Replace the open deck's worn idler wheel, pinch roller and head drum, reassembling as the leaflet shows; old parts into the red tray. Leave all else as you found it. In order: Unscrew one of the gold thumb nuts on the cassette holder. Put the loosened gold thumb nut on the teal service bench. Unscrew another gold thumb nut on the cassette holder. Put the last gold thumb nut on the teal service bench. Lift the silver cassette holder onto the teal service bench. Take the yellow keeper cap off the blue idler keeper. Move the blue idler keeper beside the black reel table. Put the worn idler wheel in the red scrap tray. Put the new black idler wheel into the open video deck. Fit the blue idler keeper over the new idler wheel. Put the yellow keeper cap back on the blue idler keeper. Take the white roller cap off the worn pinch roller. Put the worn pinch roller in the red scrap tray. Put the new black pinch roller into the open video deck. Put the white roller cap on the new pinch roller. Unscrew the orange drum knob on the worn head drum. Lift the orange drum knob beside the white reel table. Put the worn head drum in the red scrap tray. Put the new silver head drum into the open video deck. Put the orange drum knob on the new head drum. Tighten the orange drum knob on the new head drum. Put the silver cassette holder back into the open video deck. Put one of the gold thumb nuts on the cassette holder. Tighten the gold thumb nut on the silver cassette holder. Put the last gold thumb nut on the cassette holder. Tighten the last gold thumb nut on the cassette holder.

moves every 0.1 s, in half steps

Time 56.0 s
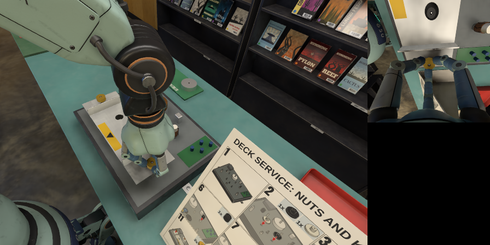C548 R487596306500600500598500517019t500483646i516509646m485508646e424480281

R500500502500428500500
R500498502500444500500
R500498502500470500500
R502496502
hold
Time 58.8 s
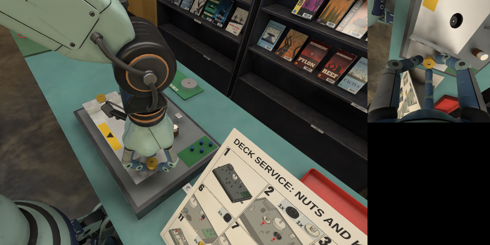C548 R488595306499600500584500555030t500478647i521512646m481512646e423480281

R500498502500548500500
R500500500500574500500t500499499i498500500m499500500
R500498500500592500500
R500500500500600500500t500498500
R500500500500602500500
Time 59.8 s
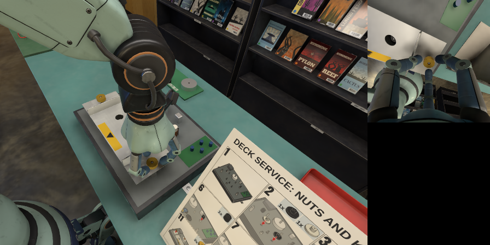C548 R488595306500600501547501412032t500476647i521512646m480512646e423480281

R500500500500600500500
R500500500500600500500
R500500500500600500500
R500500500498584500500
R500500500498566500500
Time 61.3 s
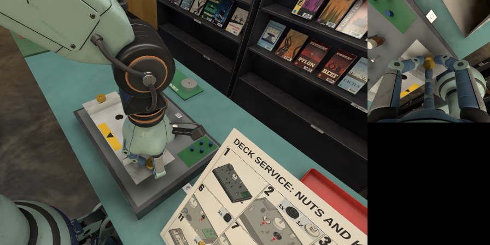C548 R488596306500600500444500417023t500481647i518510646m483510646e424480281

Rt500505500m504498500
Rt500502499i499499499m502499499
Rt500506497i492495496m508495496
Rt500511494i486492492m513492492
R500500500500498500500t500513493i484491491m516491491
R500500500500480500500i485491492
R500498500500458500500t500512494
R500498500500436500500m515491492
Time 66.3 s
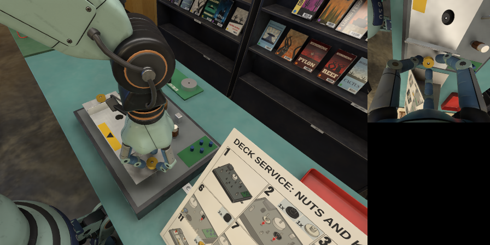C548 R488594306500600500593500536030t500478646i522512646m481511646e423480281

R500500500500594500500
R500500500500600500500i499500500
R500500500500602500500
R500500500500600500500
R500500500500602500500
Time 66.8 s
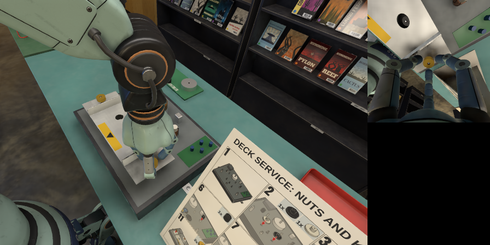C548 R488594307500600500585500448032t500476646i521512647m479512646e423480281

R500500500500604500500
R500500500500604500500
R500500500500602500500
R500502500500600500500
R500500500500598500500
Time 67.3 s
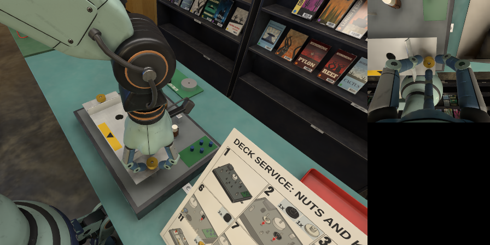C548 R488595307500600500505500400032t500476646i521512647m479512646e423480281

R500500498500594500500
R500500498500580498500
R500502500500562500500
R498504502500532500500
R498506500
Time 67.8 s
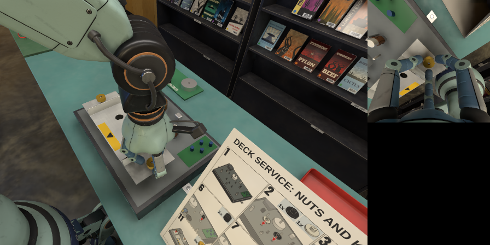C548 R488595306500600500445500417032t500476646i521512647m479512646e423480281

R500506500
R500506500500500500500
hold
hold
Rt500502500i498499500m501499500
Rt500505500i496498500m503498500
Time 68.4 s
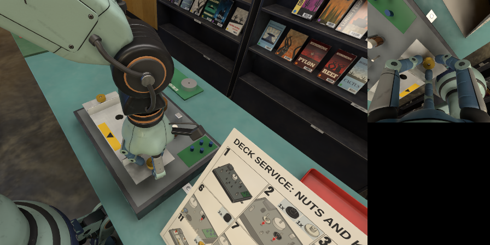C548 R488596306500600500444500417031t500477646i521512647m480512646e424480281

Ri496498500
Rt500505500i496498500m503498500
Rt500501500i496498500m503498501
Rt500499500i499500500m503498501
Rm504498501
R500500500500484500500t500502499i497498499m502499499
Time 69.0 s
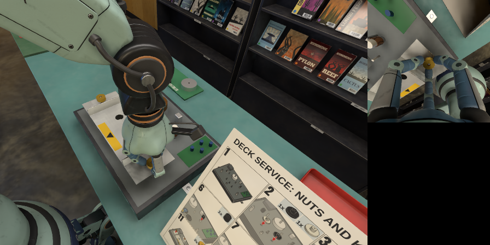C548 R488596306500600500444500417023t500480647i517510647m484509647e423480281

R500500500500462500500t500507497i491495496m507496496
R502500500500440500500t500508497i490494495m509495495
R502500500500422500500t500507497i490494495
R500498500500412500500t500508497i489492494m511496494
R500498500500412500500t500509496i488491493m513495493
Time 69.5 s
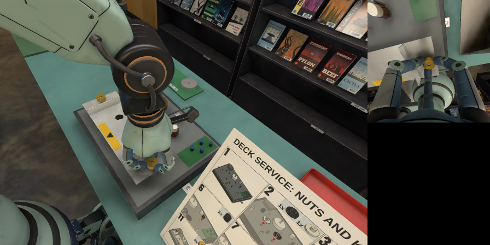C548 R488596306500600500500500400020t500482646i515510647m484507647e424480281

R500500500500412500500t500510495i486490492m515495492
R500498500500410500500t500511495i485489491m516494492
R500498502500412500500t500512495i484489491m517494491
R500498502500410500500
R502498500500410500500i484488490
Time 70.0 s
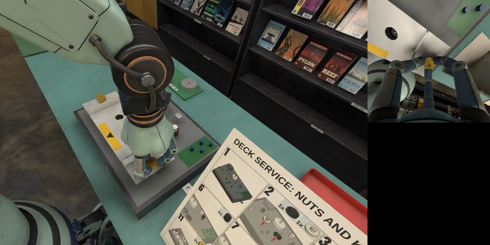C548 R487596306500600500575500434019t500483646i515510646m484508646e424480281

R502498500500412500500
R500498500500410500500
R500498502500412500500
R500498502500412500500
R500498502500412500500
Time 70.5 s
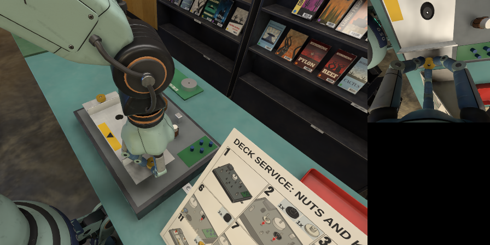C548 R488596306500600500599500510019t500483646i515510646m484508646e424480281

R500498502500420500500
R500498502500436500500m518495491
R500498502500462500500
R500496504
R500496504500498500500
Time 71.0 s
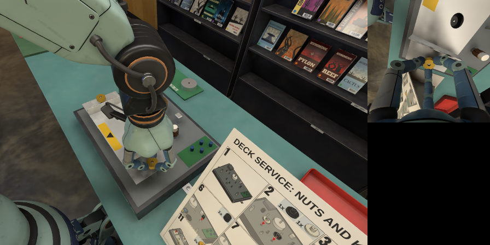C548 R488596306500600500583500556019t500483646i515509646m485508646e424480281

hold
hold
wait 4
R500500500500500500500
hold
Rt500512494m517496492
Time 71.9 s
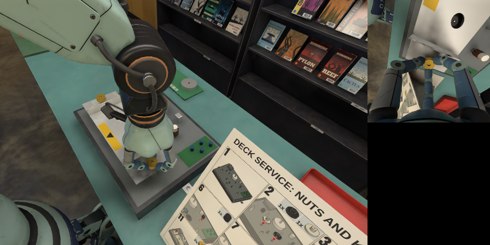C548 R488596306500600500583500556019t500483646i516509646m485508646e424480281

hold
Rt500509495i487492493m513496494
Rt500503499i495497498m504499498
Rt500499500i501500500m499500500
Rt500497500i503501500m497501500
Rt500495500i504502500m496502500
hold
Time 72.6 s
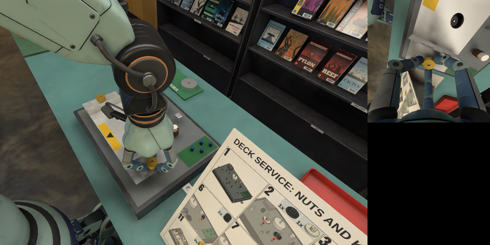C548 R488596306500600500583500556026t500479646i518511646m481510646e424480281

Ri503502500
Ri503502500
Ri504502500
R498494502
R498490502500504500500i505502501
R498494502500526500500i504501501
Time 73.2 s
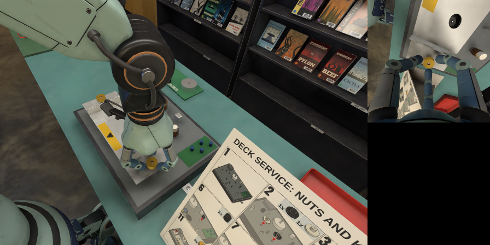C548 R488595306500600500585500553031t500477646i522513646m480510646e423480281

R500498500500552500500i500500501m500501500
R502500500500576500500t500499500i499499500
R502500500500592500500i498499500m499501500
R500500500500600500500
R500500500500600500500
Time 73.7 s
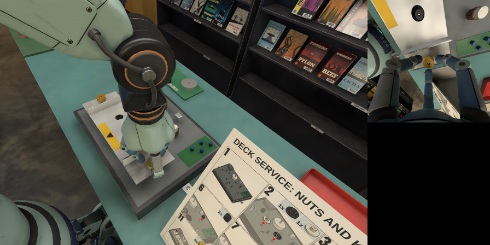C548 R488594306500600500597500476032t500476646i521512647m479511646e423480281

R500500500500600500500
R500500500500602500500
R500500500500602500500
R500500500500602500500
R500500500500602500500
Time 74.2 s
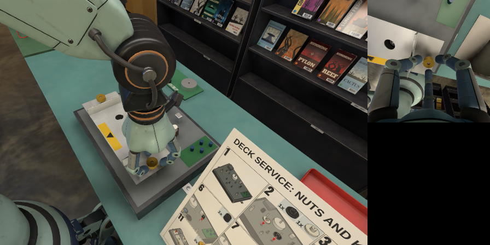C548 R488594306500600500537500407032t500476646i521512647m479512646e423480281

R500500500500600500500
R500500500500600500500
R498500500500600498500
R498500500500582498500
R500500500500564500500
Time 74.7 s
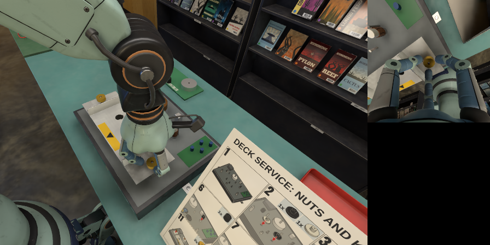C548 R488594306501600500454500411032t500476646i521512647m479512646e422480281

R502502500500536500500
R502504500500512500500
R500506500
R498506500
hold
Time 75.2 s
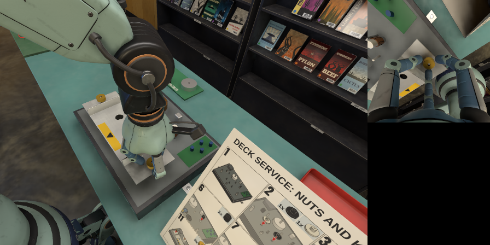C548 R488596306500600500444500417032t500476646i521512647m479512646e423480281

hold
Rt500504500i496497500m504498500
hold
Rt500504500i496497500m504498500
Rt500504500i495497500m504498500
Rt500504500i499500500m504498500
Rt500499500m505498500
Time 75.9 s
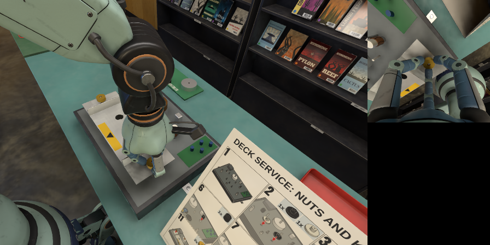C548 R488596306500600500445500417023t500481647i518510647m484509647e423480281

Rt500503499i494497497m504498498
Rt500508496i488493494m510494494
R502502500500496500500t500510496i486492493m511494493
R500500500500478500500m511494494
R500500500500456500500
R500500500500434500500
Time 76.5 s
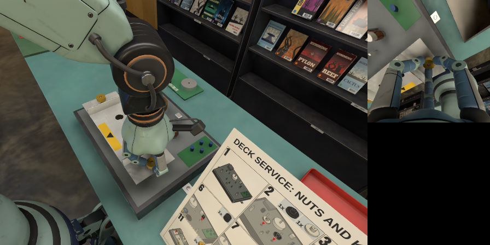C548 R488596306500600500459500409020t500482646i516509646m484508646e423480281

R500500500500418500500
R500500500500412500500t500509496i488492494m512494494
R500500500500410500500t500510496i486491493m514493493
R500500500500410500500t500511495i485490492m516492492
R500500500500410500500t500512494i484490491m517492491
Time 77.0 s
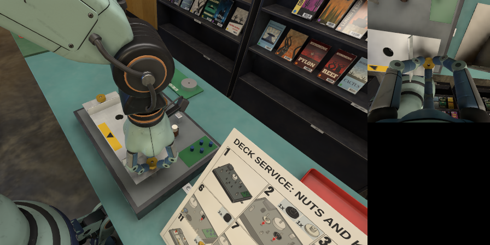C548 R488596306500600500538500407020t500482646i515509646m484508646e423480281

R500500500500410500500
R500500500500412500500
R500500500500410500500
R500500500500412500500
R500500500500414500500
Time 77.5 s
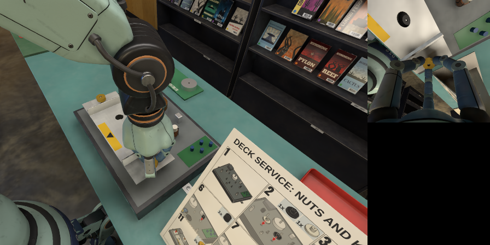C548 R488596306500600500594500466019t500483646i515509646m484508646e423480281

R500500500500412500500
R500500500500410500500
R500500500500412500500
R500500500498426500500
R500500500498444500500
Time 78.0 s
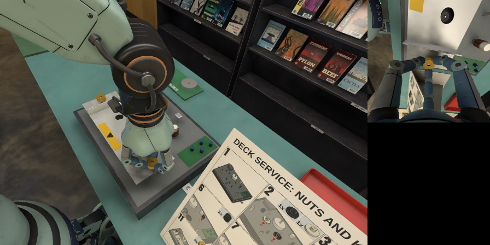C548 R488596306500600500590500543019t500483646i515509646m485508646e423480281

R500498500500468500500t500510496i487492493m514493493
R500496500t500508497i489493495m512495494
hold
Rt500509496i488492494m514494493
Rt500511495i486491492m515493492
Rt500512494i484490491m517492491
hold
Ri484491491
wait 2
Rt500506497i492495496m509496496
Rt500499500i500499500m501500500
Rt500498500i502501500m498501500
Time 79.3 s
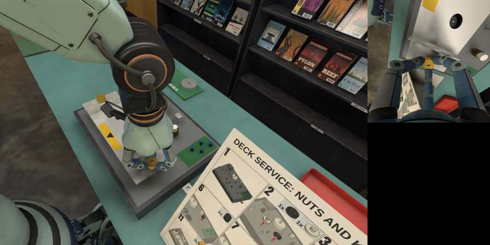C548 R488595306500600500583500555021t500482646i516509647m484509647e423480281

Rt500496500i503502500m497502500
R500498500t500496500i503502500m497502500
Rt500497500m497502500
Ri502502500
hold
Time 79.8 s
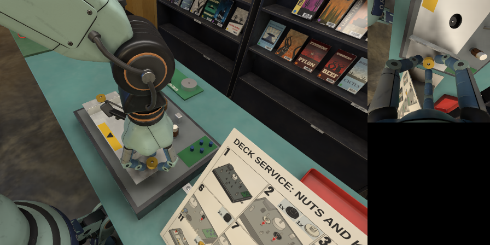C548 R488595306500600500583500555030t500477646i520511647m480511647e423480281

R500498500
R500496500
R500496500500512500500
R500498500500536500500t500499500
R500498500500564500500
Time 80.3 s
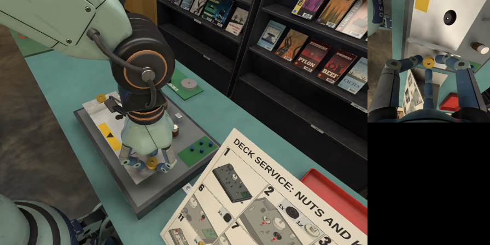C548 R488594306500600500592500539031t500476646i520512647m479511647e423480281

R500500500500586500500
R500500500500598500500
R500500500500602500500
R500500500500600500500
R500500500500600500500
